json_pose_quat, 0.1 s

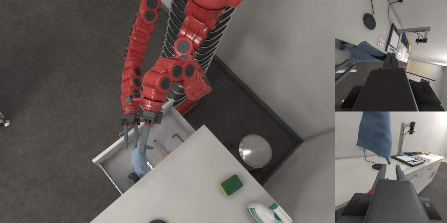R 637 352 355, 62 79 0, 79 -62 0, 28. L 632 425 567, 68 51 -53, 43 31 85, 2. Camera 739 561 1395, -29 -21 -93, -75 66 9
{"right": {"position": [0.637, 0.352, 0.355], "rotation": [0.311, -0.634, -0.309, -0.637], "gripper": 0.028}, "left": {"position": [0.632, 0.425, 0.567], "rotation": [0.218, 0.395, 0.780, 0.434], "gripper": 0.002}}

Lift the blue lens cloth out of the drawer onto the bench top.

{"left": {"position": [0.632, 0.424, 0.567], "gripper": 0.000}}
